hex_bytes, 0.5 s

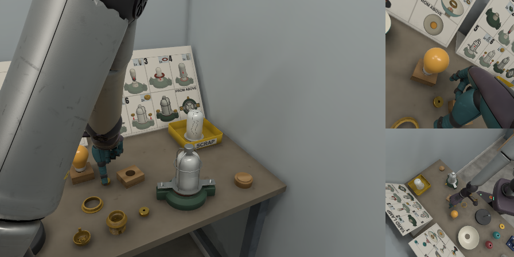R -213 504 623, 0 100 0, -27 0 96, 62, tips 15 -4 125, 19 100 126, 5 47 95, -10 40 66, -21 39 60. Camera 558, 3 50 86, 100 -6 0

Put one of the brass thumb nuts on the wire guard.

8008008008008008004568007EC7FE7ED80A7F88037F97A1800800800800800800
